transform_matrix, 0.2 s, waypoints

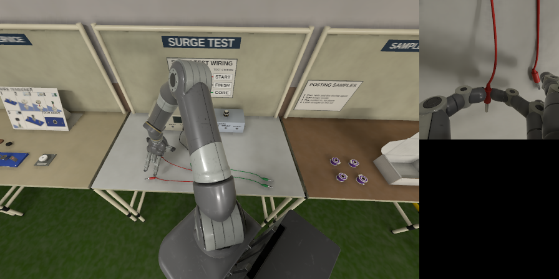R 602 -83 62, 12 8 -99, -40 91 2, 6, tips 0 -17 157, 30 102 173, 0 12 159, -30 103 173. Base. Head -45 50. Camera -5 102 895, 46 -45 -77, -71 -71 0
matrix: -0.907 -0.405 0.117 0.602 -0.398 0.914 0.076 -0.083 -0.138 0.022 -0.990 0.062; gripper: 0.006; thumb: 0.000 -0.017 0.157; index: 0.030 0.102 0.173; middle: 0.000 0.012 0.159; ring: -0.030 0.103 0.173
base: 0.000 0.000 0.000
head: -0.785 0.872

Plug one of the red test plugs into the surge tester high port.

matrix: -0.985 -0.102 0.140 0.629 -0.099 0.995 0.029 -0.124 -0.142 0.015 -0.990 0.064; gripper: 0.000; thumb: 0.000 -0.007 0.152; index: 0.030 0.098 0.175; middle: 0.000 -0.006 0.149; ring: -0.030 0.108 0.170
head: -0.784 0.872
